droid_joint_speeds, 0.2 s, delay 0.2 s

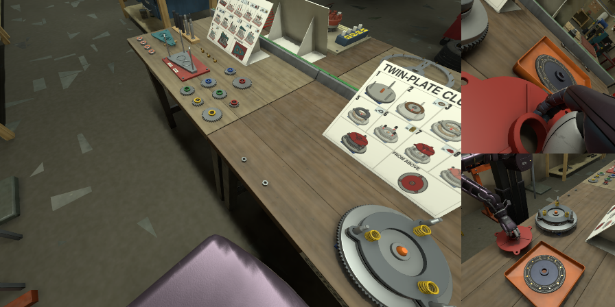R joints 89 99 -120 112 48 -30 46, 367 -435 906, -1 1 -100, 99 -14 -1, 47, tips 12 8 105, 20 68 106, 6 68 105, -9 36 47, -18 35 43. Torso joints 721. Base. Head 50 55. Camera 97 51 1432, 37 44 -82, 77 -64 0

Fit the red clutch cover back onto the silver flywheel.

[0.00, 0.07, 0.17, 0.07, 0.22, -0.12, -0.22, 0.60, 0.000, 0.000, 0.000, 0.000, 0.000, 0.000, 0.000, 0.000, 0.000, 0.000, 0.000, 0.000, 0.000, 0.000, 0.000, 0.000, 0.000, 0.000, 0.00, 0.00, 0.00]
